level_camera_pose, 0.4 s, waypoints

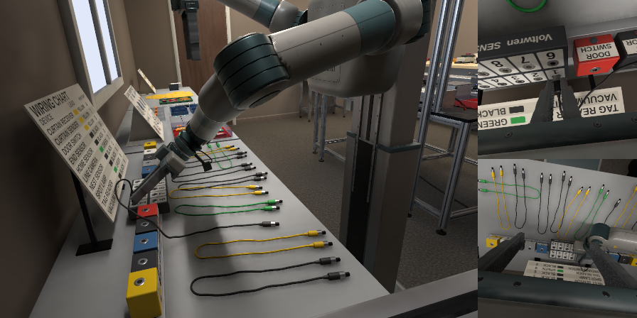R -138 17 918, 0 100 0, 26 0 -97, 128. L -304 369 710, -74 64 -20, 26 0 -97, 14. Base. Camera 447, -2 36 93, 100 6 0
R465504479500600500526500403128 L424592428426564480526500403014 B500500500

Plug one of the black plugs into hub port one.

R466504480500600500526500403128 L424592427426564480526500404029
